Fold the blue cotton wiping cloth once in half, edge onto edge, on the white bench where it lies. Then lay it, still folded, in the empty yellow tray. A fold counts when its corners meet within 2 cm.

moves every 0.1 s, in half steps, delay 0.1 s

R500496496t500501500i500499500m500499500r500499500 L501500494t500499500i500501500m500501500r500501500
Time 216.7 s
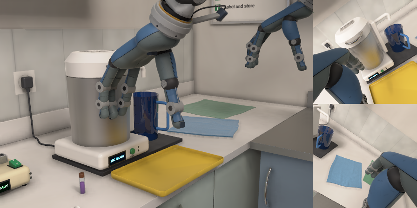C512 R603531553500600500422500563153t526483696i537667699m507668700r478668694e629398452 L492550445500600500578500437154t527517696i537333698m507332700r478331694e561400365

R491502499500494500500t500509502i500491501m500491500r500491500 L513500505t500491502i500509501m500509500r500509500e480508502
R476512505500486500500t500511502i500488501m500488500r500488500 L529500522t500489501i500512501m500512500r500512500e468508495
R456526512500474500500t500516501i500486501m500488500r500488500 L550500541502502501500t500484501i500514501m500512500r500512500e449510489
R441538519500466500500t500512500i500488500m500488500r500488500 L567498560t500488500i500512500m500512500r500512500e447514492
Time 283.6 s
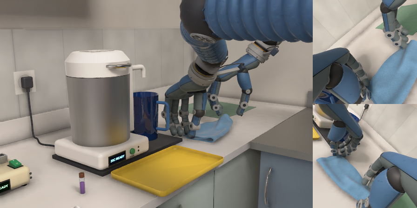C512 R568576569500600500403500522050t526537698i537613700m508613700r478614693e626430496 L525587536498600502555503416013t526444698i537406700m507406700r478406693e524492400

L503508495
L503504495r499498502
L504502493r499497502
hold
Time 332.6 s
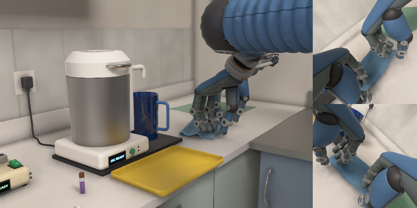C512 R568583571500600500401500517021t526551698i537599699m507599699r478600694e631436504 L550583535499600500567501426022t526449698i537401700m507401699r478400694e534498406

R482480515504502509500t500492500i500508500m500508500r500508500e496520514 L482478508506492510500t500508500i500492500m500492500r500492500e527506513
R474476522506500513500e506524522 L472476512508488514500m500493500
R470482524506500513500 L471482513509488517500
R469494521506500510500 L470496512505490515500
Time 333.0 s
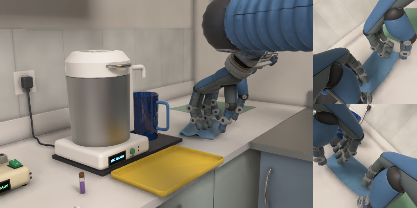C512 R565581573496600502402496517035t526544698i537605699m507606699r478607694e632436505 L548581537495600503570505428036t526456698i537395700m507394699r478393694e535497407

R471504518504500509500 L471504511505492512500
R479506508 L478504506503496506500
L488502500
hold
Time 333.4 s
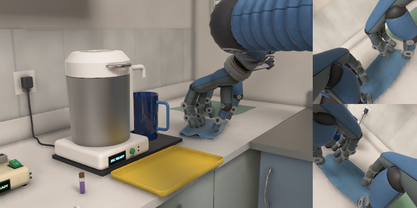C512 R559582578491600503402491516037t526543698i537607699m507607699r478608694e633439508 L542582540488599505573512432038t526457698i537393700m507393699r478392694e538498408

hold
hold
R501496498
R501502498 L502504497
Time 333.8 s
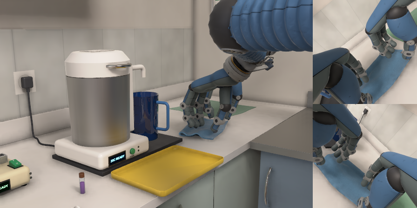C512 R559582577491599504402490517037t526543698i537607699m507607699r478608694e634439508 L542582540488599505573512432038t526457698i537393700m507393699r478392694e538498408

R499512497 L500512496
R499518497 L500518496
R499516497 L499516497
R501508498 L499510497
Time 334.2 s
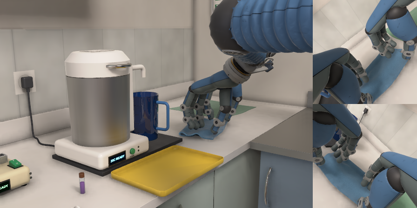C512 R559584577491599504402490517037t526543698i537607699m507607699r478608694e634441509 L542584540488599505573512432038t526457698i537393700m507393699r478392694e538499409

R502504497 L500504496
R500504496 L499502495
R500504496 L499502495
R499502497 L498504496
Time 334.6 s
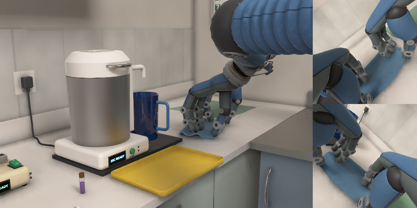C512 R559586578491599504402490517037t526543698i537607699m507607699r478608694e634442510 L542586540488599505572512432038t526457698i537393700m507393699r478392694e539500409

hold
hold
hold
R499500497t500499500
R499502497 L500500496
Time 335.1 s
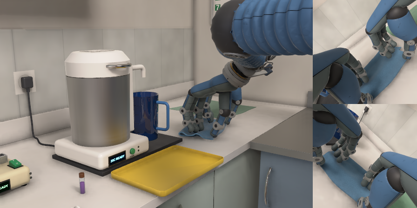C512 R559586578491599504402490517037t526543698i537606699m507607699r478608694e634443510 L542586540488599505573512432038t526457698i537394700m507393699r478392694e539500409

hold
L500502496t500500501
Rm500500501
Rt500499501
hold
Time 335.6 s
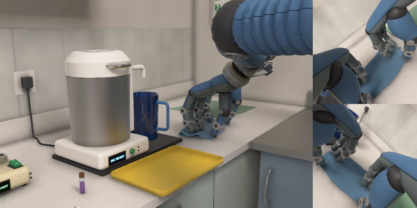C512 R559587578491600504402490517037t526543698i537606699m507607699r478608694e633443510 L542586540488599505573512432037t526456698i537393700m507393699r478392694e539500409

hold
R502502497502500501500m500501500 Lt501501500
hold
hold
Lt500501500
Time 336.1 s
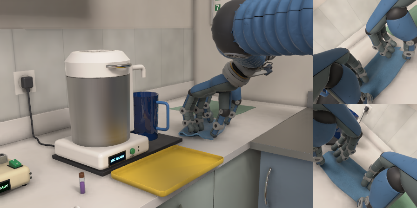C512 R559586578491599504402490517037t526543698i537606699m507607700r478608694e633443510 L542586540488599505573512432037t526457698i537394700m507393699r478392694e539500409

R500502496501500498500t500499500 L499502497498500499500
R499504497499500495500 L498504499494500494500t500502500
R499504497500500493500 L498504499492500490500
R499502497499500495500
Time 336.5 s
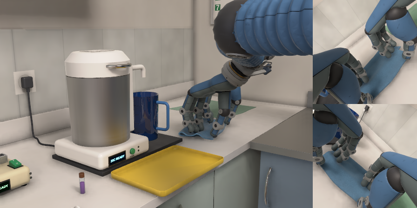C512 R559587578493600504402493517037t526543698i537606699m507607700r478608694e631443509 L541587540491600502573508432038t526457698i537394700m507393699r478392694e541500410

hold
Lt501501500
hold
hold
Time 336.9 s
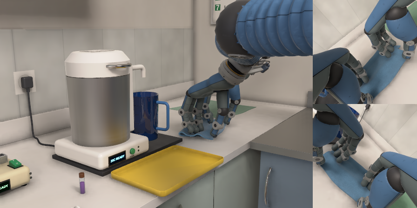C512 R559587578494600503402494517037t526543698i537606699m507607699r478608694e630443508 L541587540493600501573506432038t526457698i537394700m507393699r478392694e541500410

Rt500505500i500496500m500495500r500495500 Lt500496500i500504500m500504500r500506500
R500500496501500498500
Rt500505500m500495500r500495500 L503502495502500501500i500505500m500504500
R501502494t500505500i500496500m500495500r500495500 Lt500496500i500505500m500504500r500506500
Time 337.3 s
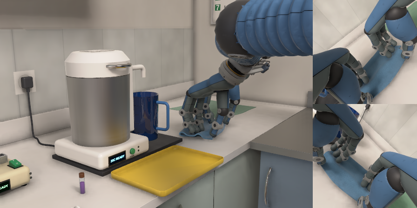C512 R558587578495600504402494517029t526547698i537603699m507602699r478603694e629443508 L541587540492600501573506432031t526454698i537397700m507397699r478398694e541500410

Rt500504500i500496500m500495500r500495500 L503502495i500505500m500504500r500506500
Rt500505500i500496500m500495500r500495500 L502504497502500501500t500496500i500505500m500504500r500506500
R503502495500500500500t500505500i500496500m500495500r500495500 L502502497502500504500t500496500i500506500m500504500r500506500
Rt500505500i500496500m500495500r500495500 Lt500496500i500506499m500504500r500506500
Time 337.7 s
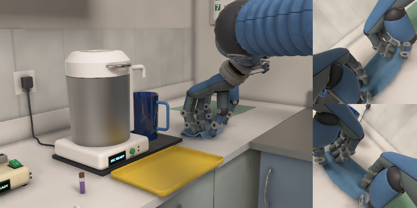C512 R558587577495600504402494517020t526552698i537599699m507598700r478598694e630443508 L541587540492600502573507432023t526451698i537402700m507401699r478404694e541500410

R503502495501500503500t500505500i500496500m500495500r500495500 L503504495502500504500t500496500i500506499m500504500r500506500
Rt500505500i500496500m500495500r500495500 L503504495t500496500i500506499m500504500r500506500
R505502496501500503500t500505500i500496500m500495500r500495500 L503502495503500502500t500496500i500504500m500504500r500506500
R505502496501500503500t500505500i500496500m500495500r500494500 L503502495502500504500t501496500i500504500m500504500r500506500
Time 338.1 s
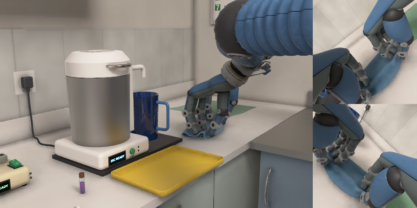C512 R558587577493600504402492517008t526559698i537594700m507591700r478591694e631443509 L542587540490599504573510432012t526445698i537408700m507407699r478412694e540500410

R505504496501500503500t500505500i500496500m500495500r500494500 L503502495504500505500t501496500i500504500m500504500r500506500
R505504496501500505500t500505500i500496500m500495500r500494500 L505504496507500508500t501496500i500505500m500504500r500505500
R505504496501500505500t500505500i500496500m500495500r500494500 L505504496508500507500t500496501i500505500m500504501
Rt500506499i500495500m500494499 Lt500496501i500506500m500504501
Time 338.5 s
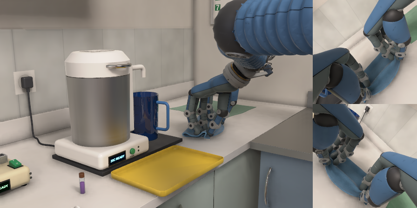C512 R558587577491599505402490516000t526562699i536590700m507587700r478584694e633443510 L542587541487599506572514432004t526441698i537411700m507410699r478418694e540500409

Rt500505499i501495500m500499499 L501504494t501496500i500506499m500505500
R505504496t500504499i501498500m500498499 Lt501493499i500507499m500506499
Rt501513496i500494497m500496498 Lt501497499i499503499m500507499
Rt502521493i499490496m500493498 Li499504499m500502499
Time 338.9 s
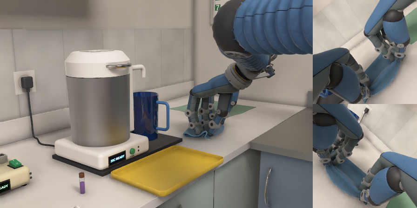C512 R558587577489599505402489516000t527563699i537589701m507586700r478581694e635443511 L542586541485599508572516432000t526440699i538414701m507414700r478419694e539500409

Rt502528490i499485494m501491496 Lt501487496i499509497m500504498
Lt502478493i499514495m501506496
Lt503472490i499517493m501508496
hold
R502500497 L500502496
R499486497 L498488496t503474491
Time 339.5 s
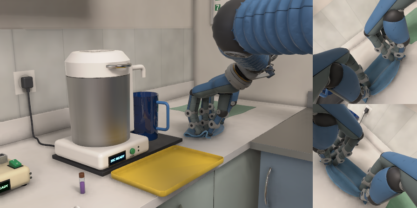C512 R558587577489599505402489516000t527565699i537589700m507585700r478581694e636443511 L542587541485599508572516432000t526438698i537414701m507415700r478419694e539500409

R496470500 L494472499
R490452501500502500500 L489452498
R487438502 L487438499
R487432502 L487434499e509482505
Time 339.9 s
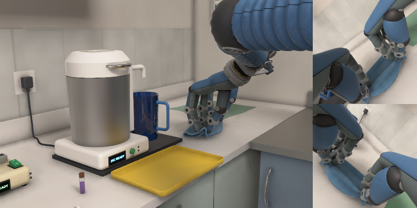C512 R557583578489599505402489517000t527565698i537589700m507585700r478581694e635441510 L541583541486599508572516433000t526438698i537414701m507416700r478419694e539498409

R490438501e472494481 L488440500e514490508
R493458500 L493460500
hold
hold
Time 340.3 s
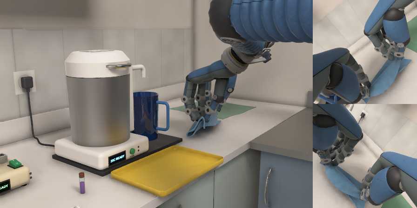C512 R556574578489599505402489517000t527565698i537589700m507585700r478581694e633435505 L539574542486599508572516432000t526438698i537414701m507416700r478419694e538493408

L502496497
hold
R500494496
hold
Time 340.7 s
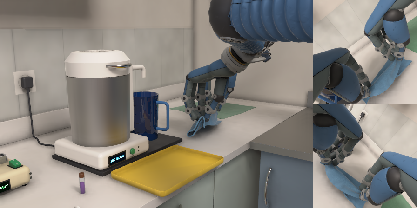C512 R555574579489599505402489517000t527565698i537589700m507585700r478581694e633436505 L539574542486599508572516433000t526438698i537414701m507416700r478419694e538493408

hold
R500494496
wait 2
Lt503478492i499514494m500504497r500498500
Lt502494496i500499498m500493499r500490500
R499496497 Lt501513499i500485500m500482500r500477502
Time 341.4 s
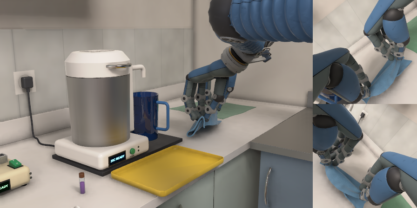C512 R555573578489599505402489517000t527565698i537589700m507585700r478581694e633435505 L539574542486599508572516433000t526438698i537414701m507416700r478419694e538493408

Lt500520501i500482500m500486500r500482500
Lt500523502i500482500m500483501r501491498
Lt500512501m500491501r500492498
Lt500503500i500497500
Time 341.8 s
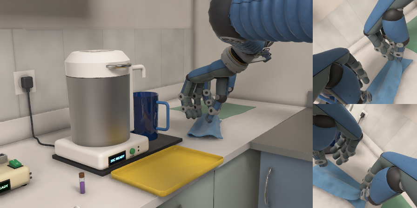C512 R555573578489599505402489517000t527565698i537589700m507585700r478581694e633435505 L539574542486599508572516432036t526457698i537395700m507396699r479400693e538493408

Lm500499500
hold
hold
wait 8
L507498495499508502500
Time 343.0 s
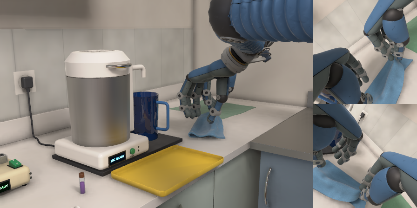C512 R555573578489599505402489517000t527565698i537589700m507585700r478581694e633435505 L539574542486599508572516433038t526458698i537393700m507393700r478393693e538493408

L514500496496516502500
L521502496494524503500
L523504497494530503500
L525504496494532503500
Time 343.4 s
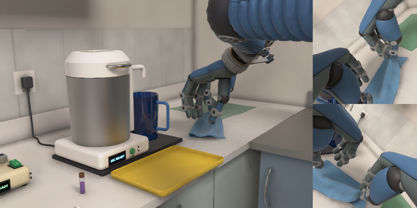C512 R555573578489599505402489517000t527565698i537589700m507585700r478581694e633435505 L541575542484599507563515424038t526458698i537393700m507393700r478393693e536492408

L525504496495534501500e488516493
L527502497495534501500
L527504497493534500500
L528504496493534500500
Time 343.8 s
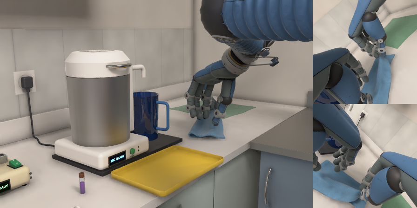C512 R555573578489599505402489517000t527565698i537589700m507585700r478581694e633435505 L545576542484599506549513414038t526458698i537393700m507393700r478393693e533492406

R502496497 L525504496493534500500
L525504496495534501500
L527504497495534501500e503522502
L527510497495532501500e507528504
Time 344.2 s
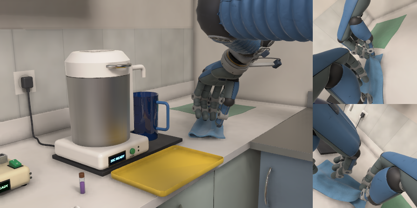C512 R555573578489599505402489517000t527565698i537589700m507585700r478581694e633435505 L549577542484599504531509405038t526458698i537393700m507393700r478393693e532492405

L524518495495530501500
L514532496497520501500
L504540498
L499532497
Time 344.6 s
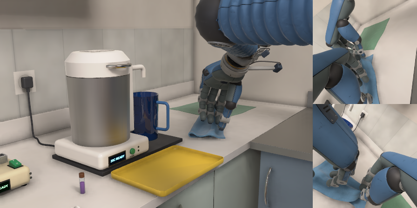C512 R555573578489599505402489517000t527565698i537589700m507585700r478581694e633435505 L553582542483599503515506401038t526458698i537393700m507393700r478393693e531495405

hold
L500500496
hold
hold
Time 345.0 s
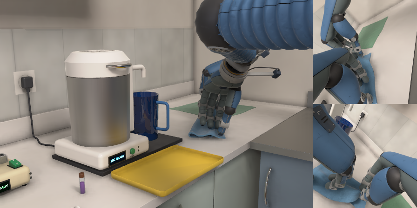C512 R555573578489599505402489517000t527565698i537589700m507585700r478581694e633435505 L553585542484599504515506401038t526458698i537393700m507393700r478393693e531497405

hold
L500498496
L500500496
L500502496
L500502496
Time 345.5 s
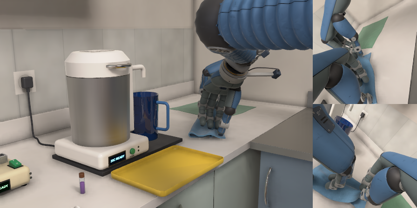C512 R555573578489599505402489517000t527565698i537589700m507585700r478581694e633435505 L553585542484599504515506401038t526458698i537393700m507393700r478393693e531497405

L500502496
L500502496
L500504496
L500504496
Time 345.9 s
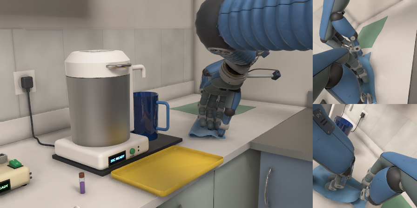C512 R555573578489599505402489517000t527565698i537589700m507585700r478581694e633435505 L552586542484599504515506401038t526458698i537393700m507393700r478393693e531497405

hold
L500500496
Li500500499
hold
L500500496t501499500
hold
L500500496500502500500
L499502497496502500500
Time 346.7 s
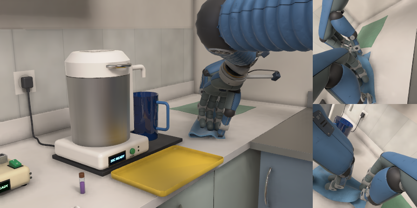C512 R555573578489599505402489517000t527565698i537589700m507585700r478581694e633435505 L552587542484599504515506401038t526457698i537393699m507393700r478393693e531498405

L499504497491500499500
hold
L500502496i499500501
hold
